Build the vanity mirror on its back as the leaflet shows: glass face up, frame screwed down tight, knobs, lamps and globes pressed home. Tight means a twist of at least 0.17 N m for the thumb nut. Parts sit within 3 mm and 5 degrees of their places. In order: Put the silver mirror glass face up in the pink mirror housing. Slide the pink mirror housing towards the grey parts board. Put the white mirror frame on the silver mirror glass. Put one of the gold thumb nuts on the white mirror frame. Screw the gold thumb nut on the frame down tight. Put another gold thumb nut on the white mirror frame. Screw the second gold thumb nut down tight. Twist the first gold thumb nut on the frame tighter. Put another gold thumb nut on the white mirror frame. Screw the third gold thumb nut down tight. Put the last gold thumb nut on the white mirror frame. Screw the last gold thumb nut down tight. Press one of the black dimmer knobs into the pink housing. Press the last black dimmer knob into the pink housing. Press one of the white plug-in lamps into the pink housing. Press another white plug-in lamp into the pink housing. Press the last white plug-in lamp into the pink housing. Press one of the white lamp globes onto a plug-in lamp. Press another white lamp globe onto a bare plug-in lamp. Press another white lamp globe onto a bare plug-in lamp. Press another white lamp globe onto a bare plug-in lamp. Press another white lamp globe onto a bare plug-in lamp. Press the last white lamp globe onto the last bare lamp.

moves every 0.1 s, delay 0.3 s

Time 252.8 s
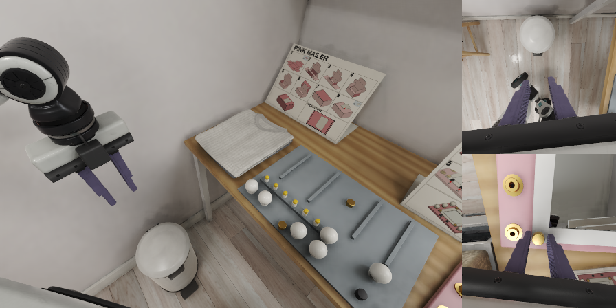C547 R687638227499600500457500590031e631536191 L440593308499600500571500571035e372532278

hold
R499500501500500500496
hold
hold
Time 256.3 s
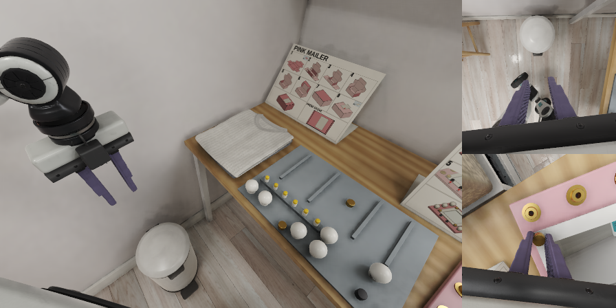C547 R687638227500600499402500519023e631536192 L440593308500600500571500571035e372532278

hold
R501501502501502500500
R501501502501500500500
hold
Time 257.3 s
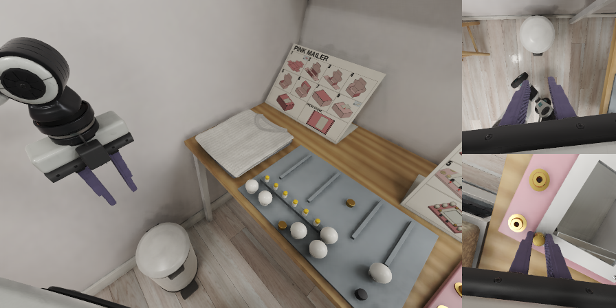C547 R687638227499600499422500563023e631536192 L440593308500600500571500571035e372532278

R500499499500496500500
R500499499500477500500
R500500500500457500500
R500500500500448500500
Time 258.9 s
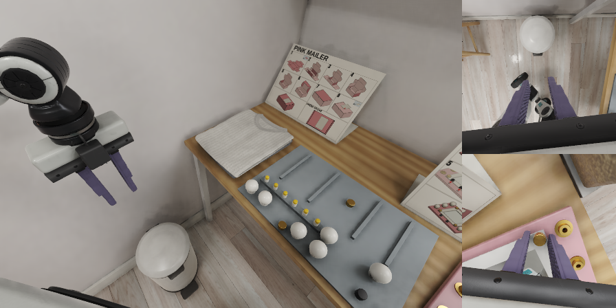C547 R687639228500600500508500400035e631536192 L440593308499600500571500571035e372532278

R500500500501446500500
R500500500501446500500
R500500500500446500500
R500500500500445500500
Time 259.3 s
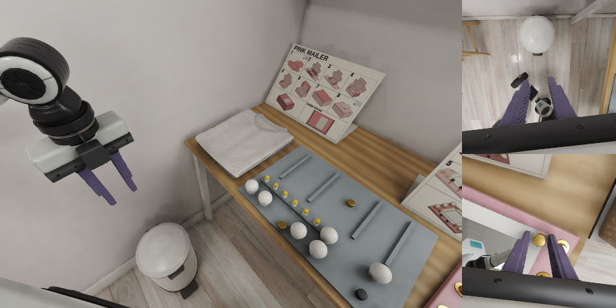C547 R687639228500600501585501447035e631536192 L440593308499600500571500571035e372532278

R500500500500445500500
R500500500500446500500
R500500500500446500500
R500500500500446500500
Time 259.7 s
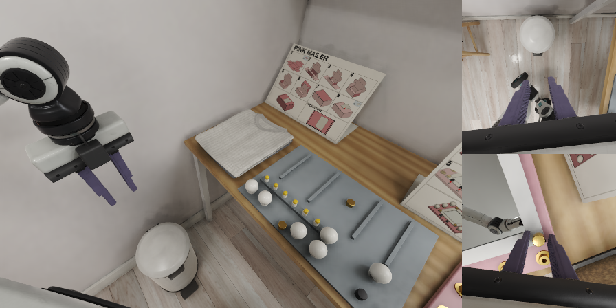C547 R687639228499600500598501518035e631536192 L440593308499600500571500571035e372532278

R500500500500446500500
R500500500500446501500
R500500500500446501500
R500500500500446500500
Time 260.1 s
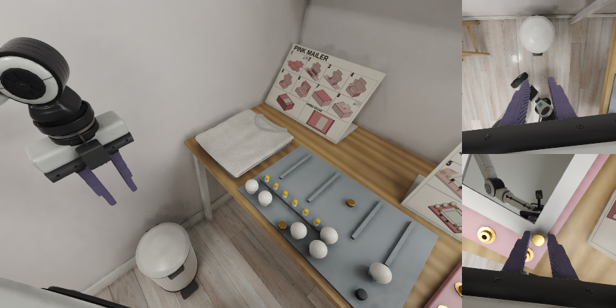C547 R687639227500600500544500590035e631535192 L440593308499600500571500571035e372532278

R500500500500450500500
R500500500500469500500
R500500500500489500500
hold
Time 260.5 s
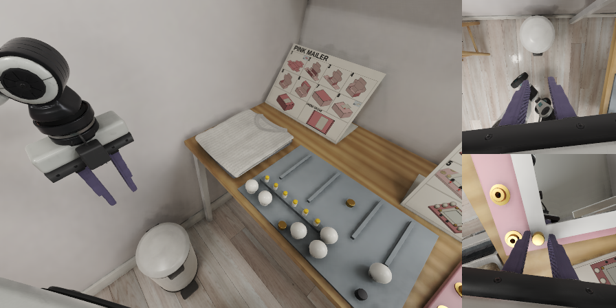C547 R687639227499600499474500597035e631536192 L440593308499600500571500571035e372532278

hold
R500500500500500500496
hold
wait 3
R500500500500500500496
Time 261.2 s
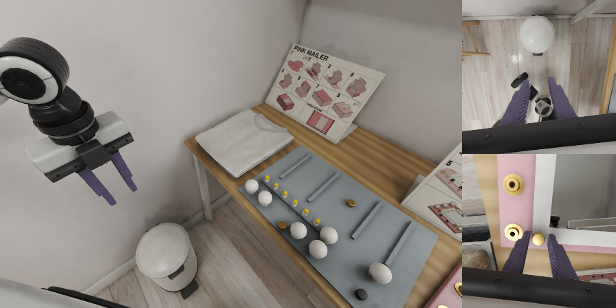C547 R687639227499600499457500590035e631536192 L440593308499600500571500571035e372532278

hold
R500500500500500500496
hold
R499500501500500500496
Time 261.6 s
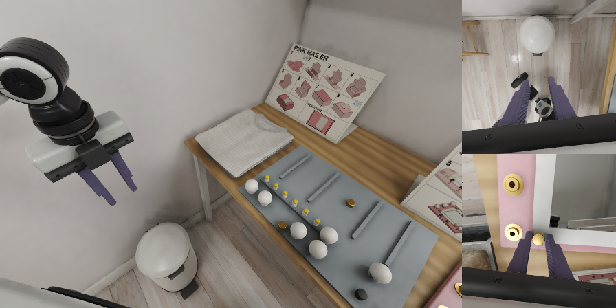C547 R687639227499600499457500590027e631536192 L440593308499600500571500571035e372532278

hold
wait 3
R499500501500523500500
R499501501500547500500
R499501501500554500500
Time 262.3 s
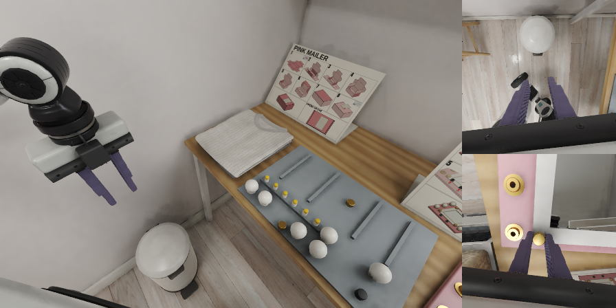C547 R687639227499600499457501590023e631536192 L440593308499600500571500571035e372532278

R499501501500555500500
R499501501500555500500
R499501502501555500500
R499501502501555500500
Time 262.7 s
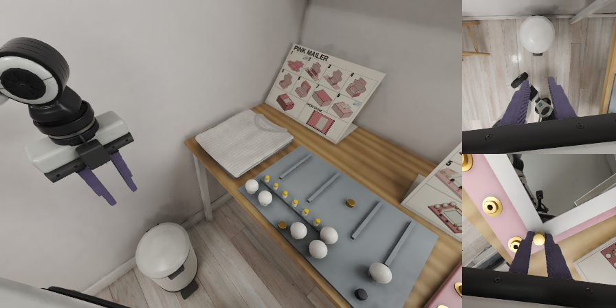C547 R687639227499600499531501595023e631536192 L440593308499600500571500571035e372532278

R499501502500554500500
R500501502500554500500
R500501502501555500500
R500501502501555500500
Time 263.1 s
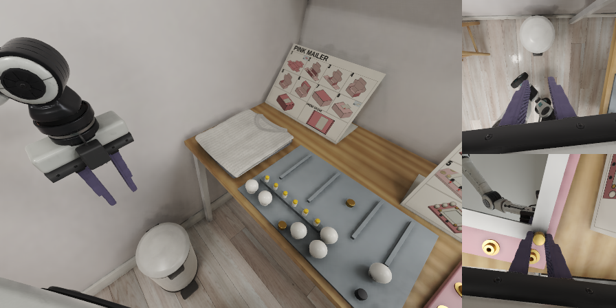C547 R687639227499600500586501550023e631535192 L440593308499600500571500571035e372532278

R500501502500555500500
R500501502500555500500
R500501502500555499500
R500501501500554500506
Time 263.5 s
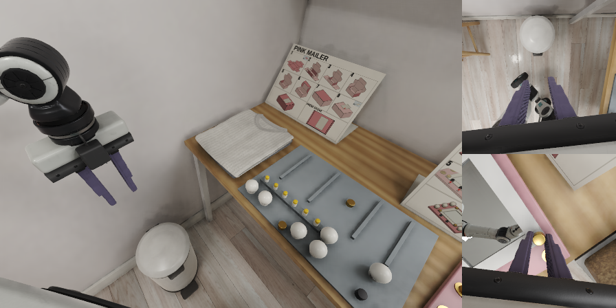C547 R687639227499600500592501460023e631535192 L440593308500600500571500571035e372532278

R500501501501554500500
R500501501500554500500
R500501501500554500500
R500501501500555500500
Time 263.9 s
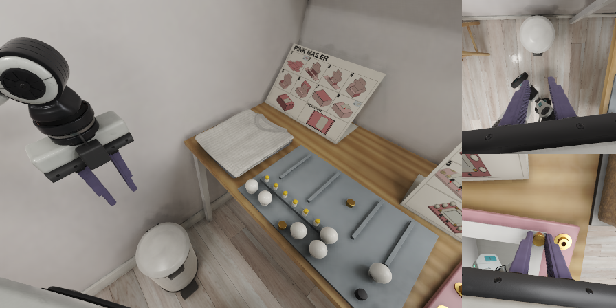C547 R687639228500600500532500405023e631535192 L440593308500600500571500571035e372532278

R500501501500555500500
R500501501500554500500
R500501502500554500500
R500501502500554500500
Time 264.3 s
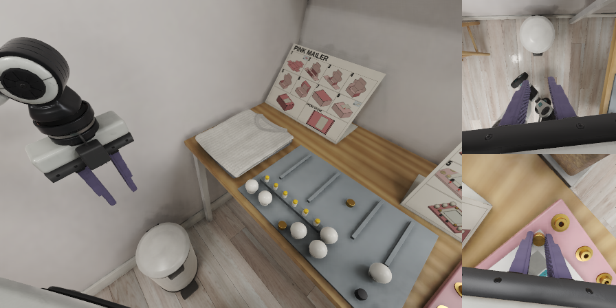C547 R687639227500600500460500408023e631535192 L440593308500600500571500571035e372532278

R500501502500554500500
R500501502500554500500
R500501502500554500500
R500501502500554500500
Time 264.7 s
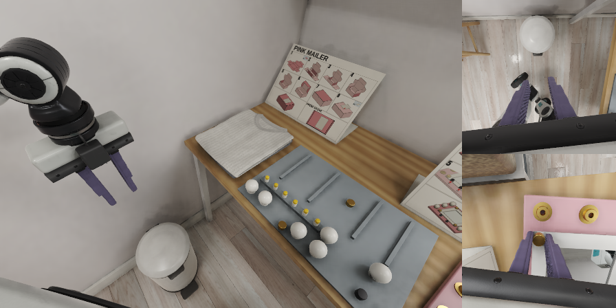C547 R687639227500600500406500467023e631535192 L440593308500600500571500571035e372532278

R500501502500551500500
R501501502500532500500
hold
hold
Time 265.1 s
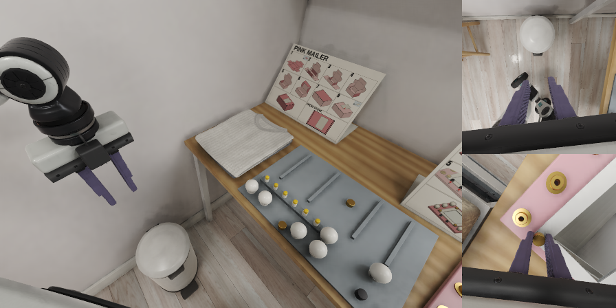C547 R687639227499600499416500555023e631535192 L440593308500600500571500571035e372532278

hold
R501500502
R501500502501500500515
R501499502501500500512
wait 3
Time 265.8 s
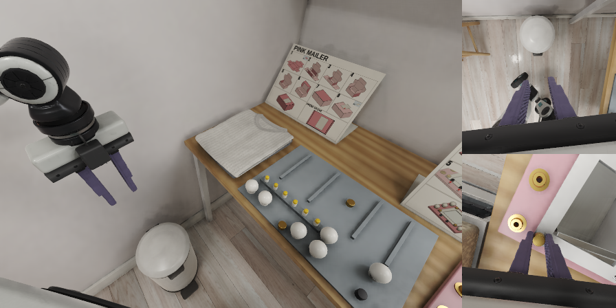C547 R687639227499600499422500563023e631535192 L440593308499600500571500571035e372532278

hold
R500500500500496500500
R500500500500477500500
R500500500500456500500
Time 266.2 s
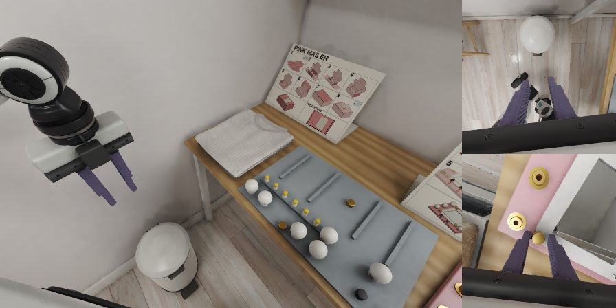C547 R687639227499600500422500563035e631535192 L440593308499600500571500571035e372532278

R500500499500447500500
R500500499500446500500
R500500500500446500500
R500500500501445500500
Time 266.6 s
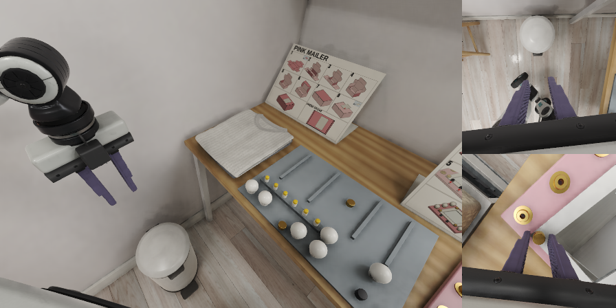C547 R687639227499600499403499522035e631535192 L440593308499600500571500571035e372532278

R500501500501445500500
R501500499500446499500
R500500500500446500500
R500500500500446500500
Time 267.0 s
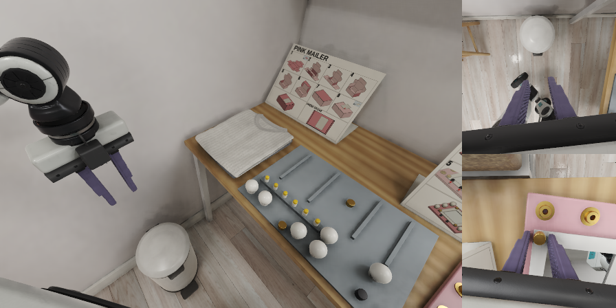C547 R687639227500600500418500442035e631535192 L440593308499600500571500571035e372532278

R500501501501446500500
R501500500500446500500
R500500500500446500500
R500500500501446500500
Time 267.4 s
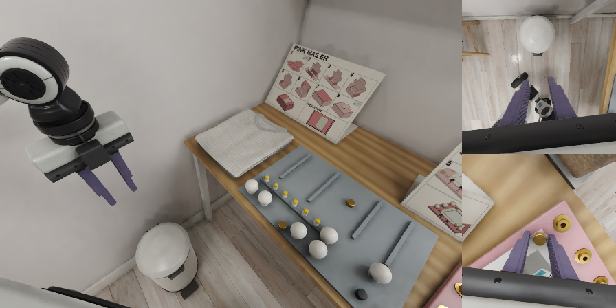C547 R687639228500600500498500400035e631535192 L440593308499600500571500571035e372532278

R500500500501446500500
R500500500500446500500
R500500500500446500500
R500500500500445500500
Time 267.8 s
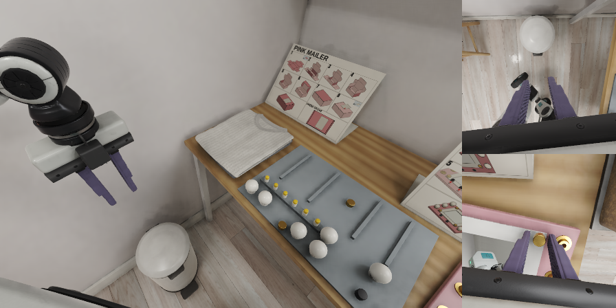C547 R687639228500600501565501424035e631535192 L440593308499600500571500571035e372532278

R500500500500445500500
R500500501500446500500
R500500500500446500500
R500500500500446501500
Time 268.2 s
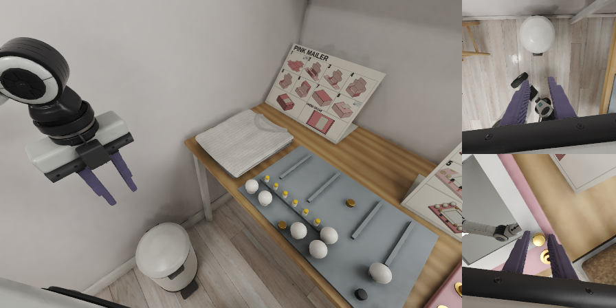C547 R687639228500600500600500507035e631535192 L440593308499600500571500571035e372532278

R500499500500446501500
R500500500501446500500
R500500499501446500500
R500500500500446500500
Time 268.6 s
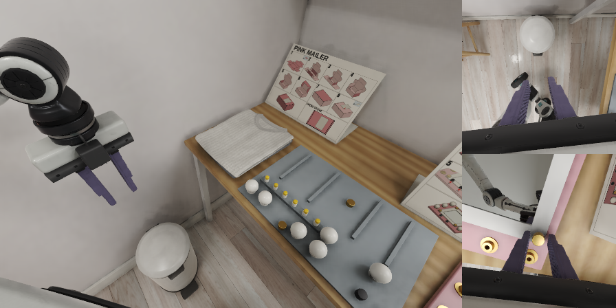C547 R687639228499600500562501579035e631535192 L440593308499600500571500571035e372532278

R500500500500446500500
R500500500500449500500
R500500500500469500500
R500500500500490500500
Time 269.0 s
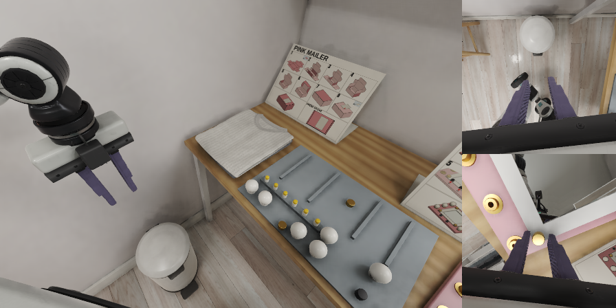C547 R687639227499600500484500599035e631535192 L440593308499600500571500571035e372532278

R500500500
hold
hold
R500500500500500500496
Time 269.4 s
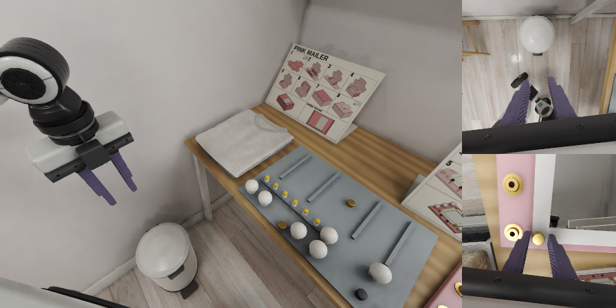C547 R687639227499600500457500590035e631535192 L440593308499600500571500571035e372532278

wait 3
R500500500500500500496
hold
R500500500500500500496
hold
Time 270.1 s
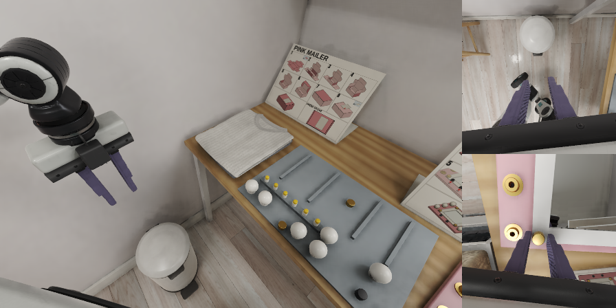C547 R687639227499600500457500590027e631535192 L440593308499600500571500571035e372532278

R499500501500500500496
hold
hold
hold
R499500501500523500500
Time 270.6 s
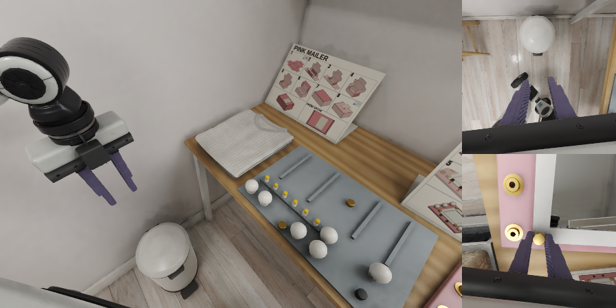C547 R687639227499600500457500590023e631535192 L440593308499600500571500571035e372532278

R499500501500546500500
R499500501500554500500
R499500501500555500500
R499500501500555500500
R499500501500555500500
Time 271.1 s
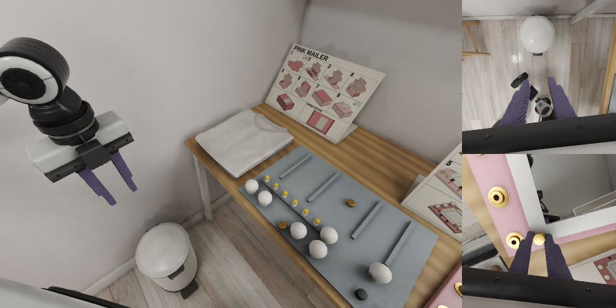C547 R687639227500600500500500600023e631535192 L440593308499600500571500571035e372532278

R499500502500555500500
R499500502501554500500
R500500502501554500500
R500500502501555500500
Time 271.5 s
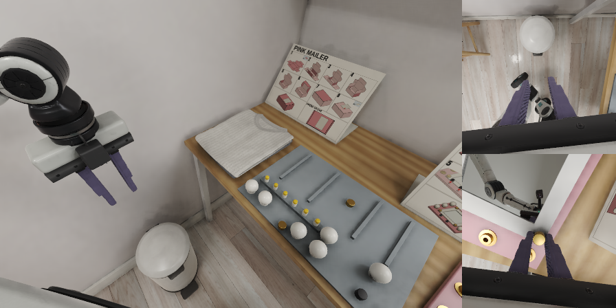C547 R687639227500600499581501559023e631535192 L440593308499600500571500571035e372532278

R500500502500555500500
R500501501500555500500
R500501501500554500506
R500501501500550500500
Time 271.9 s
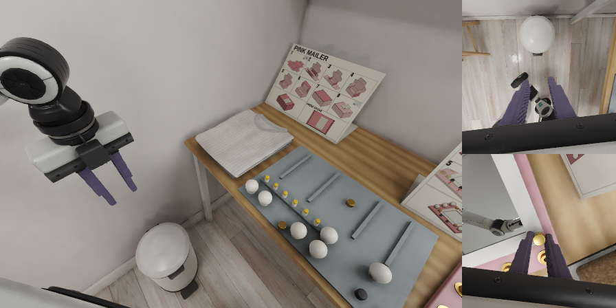C547 R687639228500600500600500490023e631535192 L440593308499600500571500571035e372532278

R500501501500531500500
R500501501500511500500
hold
hold
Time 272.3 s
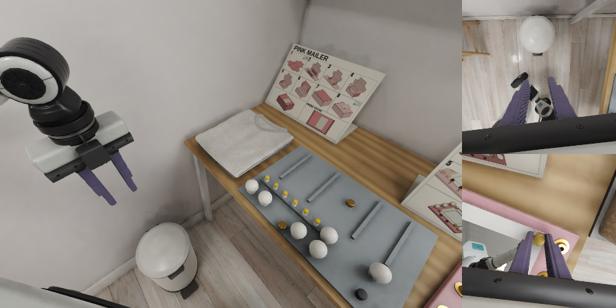C547 R687639228500600500565500424023e631535193 L440593308500600500571500571035e372532278

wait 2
R500501501500515500500
R500501501500531500500
R500500501500536500500
R500500501500536499500
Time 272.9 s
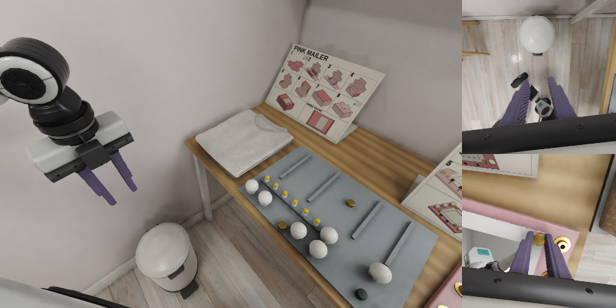C547 R687639228500600500562500421023e631535193 L440593308500600500571500571035e372532278

R500500501500536499500
R500500501500533500500
R500500501500521500500
hold
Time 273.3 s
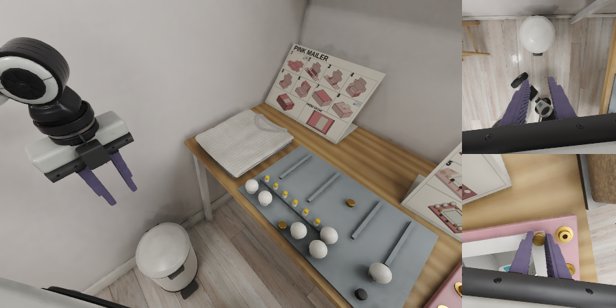C547 R687639228500600500509500400023e631535193 L440593308499600500571500571035e372532278

hold
hold
R500500501500515500500
R500500501500531500500
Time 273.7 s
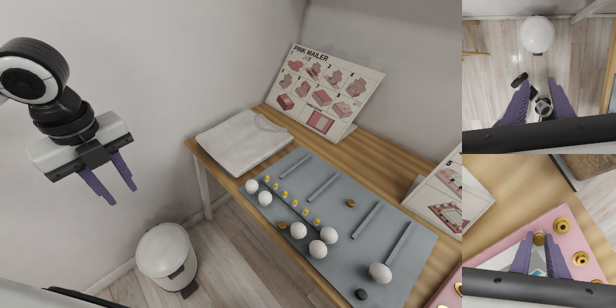C547 R687639227500600500483500401023e631535193 L440593308499600500571500571035e372532278

R500500501500536500500
R500500502500536500500
R500500502500536500500
R500500502500534500500
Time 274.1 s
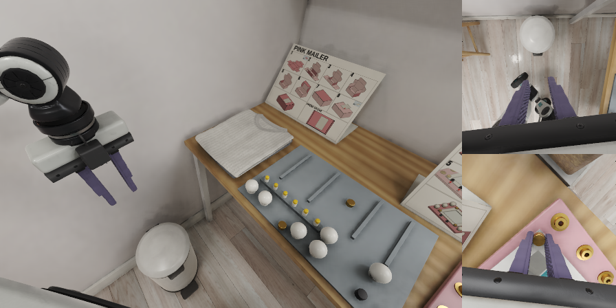C547 R687639227500600500455500411023e631535193 L440593308499600500571500571035e372532278

R500500502500521500500
R500500502501508500500
hold
hold
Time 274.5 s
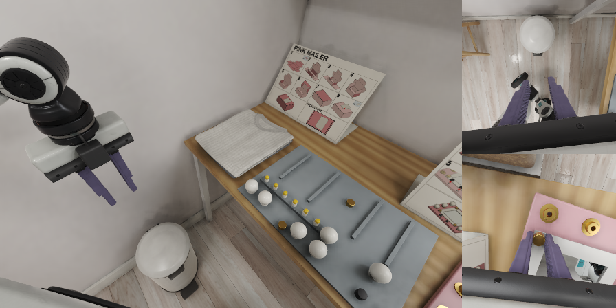C547 R687639227500600499417499444023e631535193 L440593308499600500571500571035e372532278

R500500502500515500500
R500500502500530500500
R500500502500536500500
R500500502501537500500
